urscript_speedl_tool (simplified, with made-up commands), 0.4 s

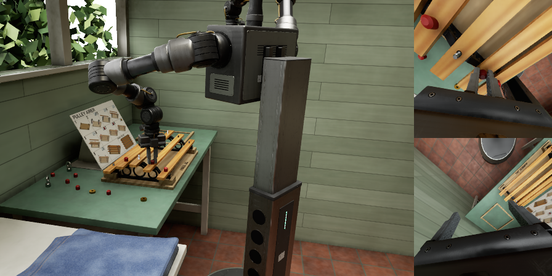R 128 79 1852, 0 100 0, -70 0 -72, 110. L -224 546 1396, 0 100 0, 91 0 42, 17. Base. Camera 642, 1 30 96, 100 -3 0

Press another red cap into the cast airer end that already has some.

right: speedl(in_tool([0.000, 0.000, 0.000, 0.00, 0.00, 0.00]), a=5)
right: rq_move(0)
left: speedl(in_tool([0.000, 0.000, 0.000, 0.00, 0.01, 0.00]), a=5)
left: rq_move(172)
set_base([0.000, 0.000, 0.000])
